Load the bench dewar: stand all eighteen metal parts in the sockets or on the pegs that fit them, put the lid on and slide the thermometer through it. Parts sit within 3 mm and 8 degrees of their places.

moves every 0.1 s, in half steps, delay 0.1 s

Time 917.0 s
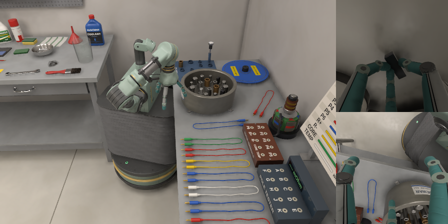C538 R498679505499600500527500596142t500418647i571541647m429541647e445656477 L519915694500600500587500451014t500523646i508492641m494492642e496790701

hold
hold
hold
Lm504509496
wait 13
Li496506497m504510495
hold
hold
hold
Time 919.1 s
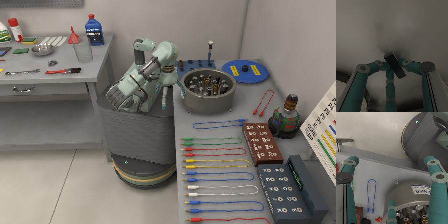C538 R498679505499600500527500596142t500418647i571541647m429541647e445656477 L519914694500600500587500451014t500523646i508492641m494493642e495790701

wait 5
L497500497i497507497
L494504493
L492510488
L490516488
L490520486
L492522486
L495520492
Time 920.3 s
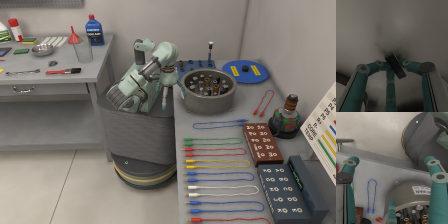C538 R498679505499600500527500596142t500418647i571541647m429541647e445656477 L517917692500600500587500451014t500524646i508493641m494493642e495792698

L496518494
L499514497
L499512497t500489496i498505499m504506497
Lt500496499i499502500m501503499
Lt500501500i501500500m499500500
